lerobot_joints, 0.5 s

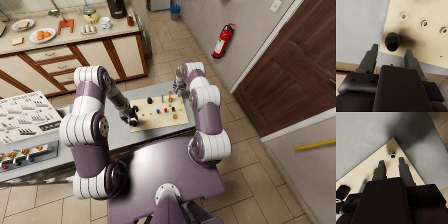R joints 9 70 20 52 0 39 23, 563 -268 891, 0 0 -100, -53 -85 0, 31. L joints -10 49 24 99 -1 8 11, 415 129 912, 0 0 -100, 0 -100 0, 61. Torso joints 858. Base. Camera 6 -18 1714, 44 -13 -89, -27 -96 0
{"right_j1.pos": 9.0, "right_j2.pos": 69.5, "right_j3.pos": 19.6, "right_j4.pos": 51.6, "right_j5.pos": 0.0, "right_j6.pos": 39.0, "right_j7.pos": 22.8, "right_grip.pos": 33, "left_j1.pos": -9.7, "left_j2.pos": 49.1, "left_j3.pos": 23.7, "left_j4.pos": 98.6, "left_j5.pos": -0.9, "left_j6.pos": 8.5, "left_j7.pos": 10.6, "left_grip.pos": 65, "t1.pos": 857.8, "forward.pos": 0.0, "left.pos": 0.0, "turn_left.pos": 0.0}

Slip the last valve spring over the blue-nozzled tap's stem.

{"right_j1.pos": 9.1, "right_j2.pos": 72.0, "right_j3.pos": 19.2, "right_j4.pos": 49.9, "right_j5.pos": 0.0, "right_j6.pos": 38.6, "right_j7.pos": 22.6, "right_grip.pos": 33, "left_j1.pos": -9.7, "left_j2.pos": 52.5, "left_j3.pos": 24.2, "left_j4.pos": 95.9, "left_j5.pos": -1.0, "left_j6.pos": 7.2, "left_j7.pos": 10.7, "left_grip.pos": 65, "t1.pos": 857.7, "forward.pos": 0.0, "left.pos": -0.2, "turn_left.pos": 0.0}
